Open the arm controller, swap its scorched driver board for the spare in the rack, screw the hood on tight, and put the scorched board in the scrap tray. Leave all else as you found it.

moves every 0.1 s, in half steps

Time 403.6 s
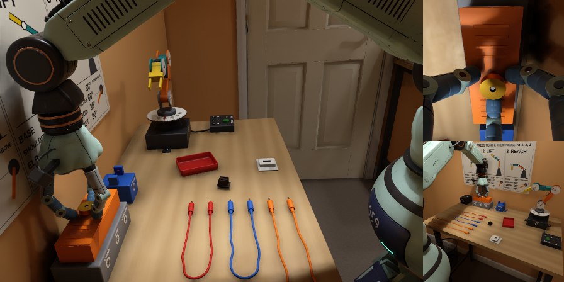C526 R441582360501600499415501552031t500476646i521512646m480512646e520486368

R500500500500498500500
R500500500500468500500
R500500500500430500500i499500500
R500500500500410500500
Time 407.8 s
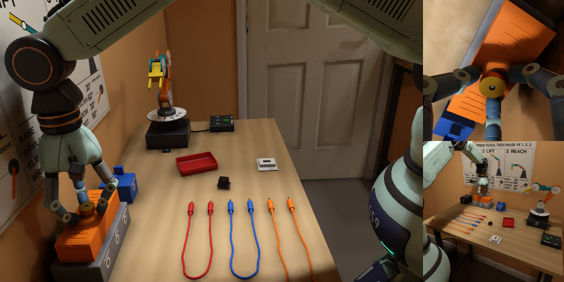C526 R441582360501600500400501492034t500475646i522513647m478512647e520486368

R500500500500410500500
R500500500500438500500
R500500500500474500500
hold
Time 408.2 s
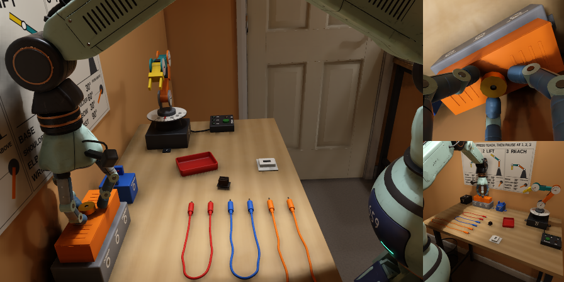C526 R441582360501600500414501449034t500475646i522513647m478513647e520486368

Rt500503500i497498500m504498500
Rt500505500i496497500m505497500
Ri496497500m505497500
Rt500505500i495497500m505497500
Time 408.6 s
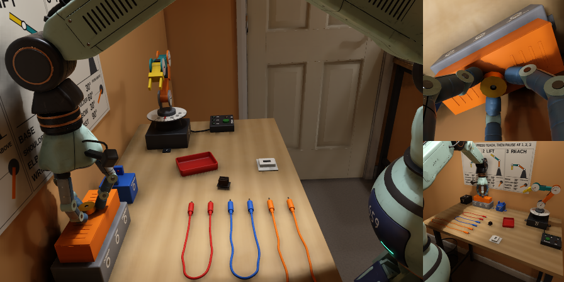C526 R441582360501600500414501449026t500479647i519511647m482510647e520486368

Rt500501500i499500500m502499499
Rt500504498i494497497m506497497
Rt500508496i489494494m511494494
Rt500511494i486492492m514492492
Rt500511495
hold
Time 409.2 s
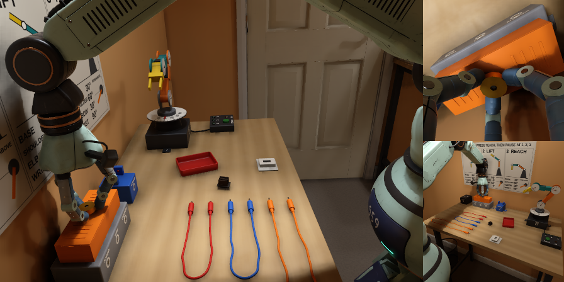C526 R441582360501600500414501449021t500481646i517509646m484508646e520486368

R500498498500502500500m514493493
R500498498500532500500i486492493
R500498498500570500500t500511495i486492492m515492492
R500498498500590500500
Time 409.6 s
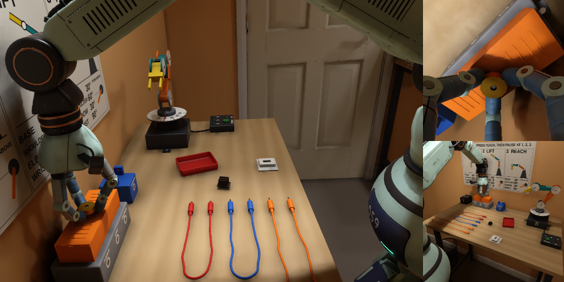C526 R441582360501600500404501473021t500481646i517509646m484509646e520486368

R500498498500594500500
R498498498500596500500
R498498498500594500500
R498498498500564502500
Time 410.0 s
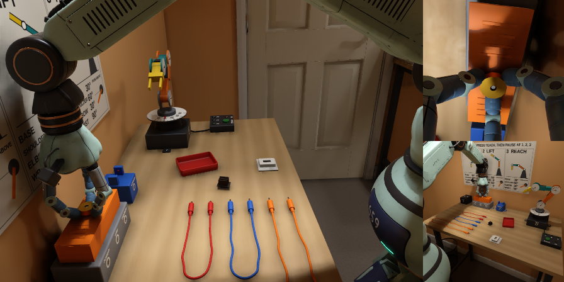C526 R441582360501600500412501547021t500481646i516509645m484508646e520486368

R498498498500528502500
hold
R498498498500500500500
R500500500500500500500
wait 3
Ri488492493m514493492
Rt500505498i494496497m507497497
R498498498t500499500i500501500m499500500
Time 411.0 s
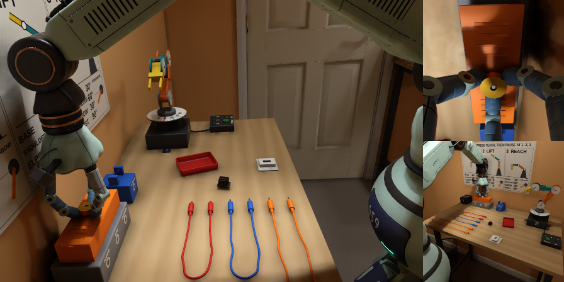C526 R441582360501600500415501552021t500481646i517509645m484508646e520486368

Rt500498500i502501500m498501500
Rt500496500i503502500m497502500
hold
hold
hold
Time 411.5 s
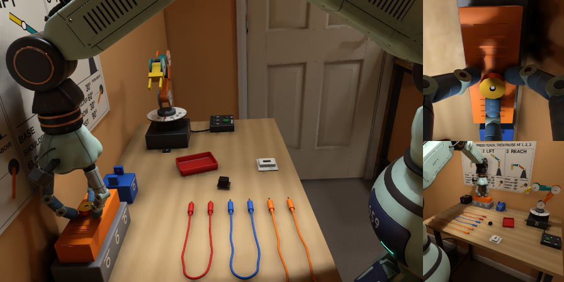C526 R441582360501600500415501552030t500476646i520511646m480511646e520486368

Rm498501500
Rt500499500i501501500m498502500
Ri502501501
R500500500500474500500
R500500500500436500500
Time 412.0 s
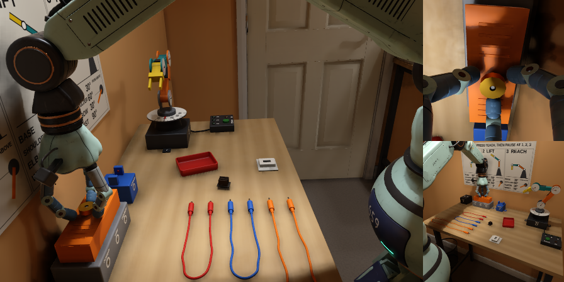C526 R441582360501600500408501539033t500475646i521512646m479512646e520486368

R500500500500414500500
R500500500500406500500
R500500500500404500500
R500500500500406500500
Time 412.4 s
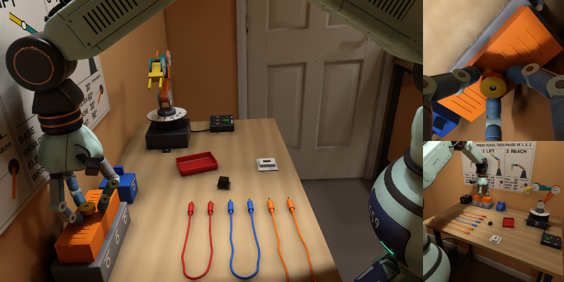C526 R441582360501600500405501470033t500475646i522512647m479512646e520486368

R500500500500430500500
R500500500500468500500
hold
Ri499500500
Rt500504500i496498500m504498500
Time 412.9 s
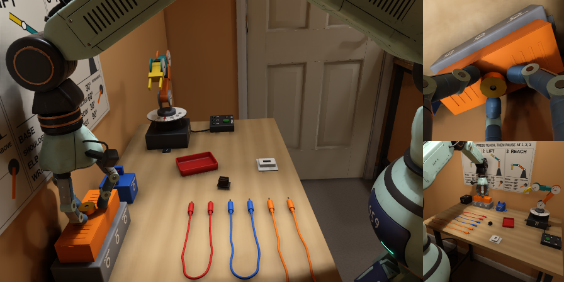C526 R441582360501600500414501449033t500475646i522512647m479512646e521486368

hold
Ri496497500
Rt500504500i496497500m504498500
Ri499499500
Rt500499500i498499499m500499500
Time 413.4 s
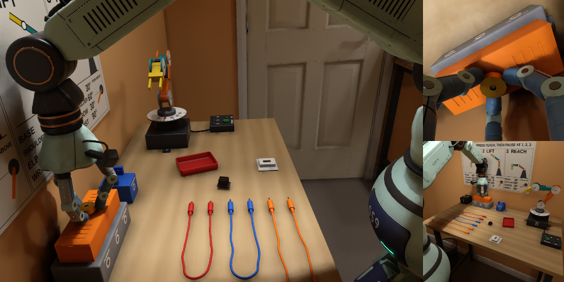C526 R441582360501600500414501449023t500480646i517510646m484509646e521486368

Rt500504498i492495496m506496497
Rt500509496i486492493m512493494
Ri488493494m510494495
hold
R500500500500526500500
R500500500500564500500t500507497
R500500500500588500500
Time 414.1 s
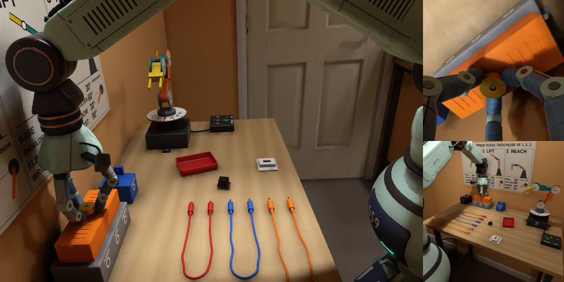C526 R441582360501600500407501462021t500481646i516509646m485510646e520486368

R500500500500594500500t500508496i489493494
R500500500500594500500t500509496i487492493m511493494
R500498500500594500500t500510495m512492493
R500498500500568500500t500505498i493496497m506496497
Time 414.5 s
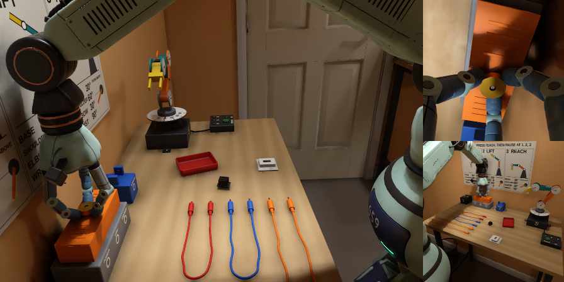C526 R441582360501600500408501540021t500481646i516509646m485510646e520486368

R500500498500530500500t500499500i501500500m499500500
Rt500497500i502501500m498501500
Rt500496500i504502500m496502500
R500500500500500500500
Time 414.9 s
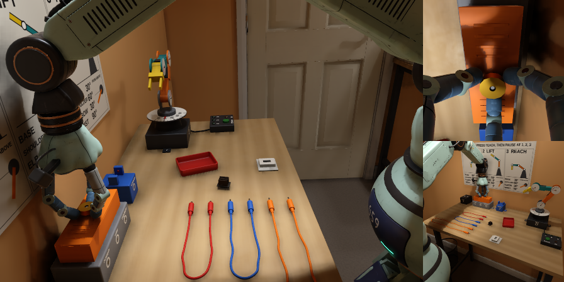C526 R441582360501600500415501552027t500478646i518510646m482511646e520486368

Rt500499500
Rt500499500i502501500m498501500
Ri502501500
Rm498501500
Rt500499500i501501500
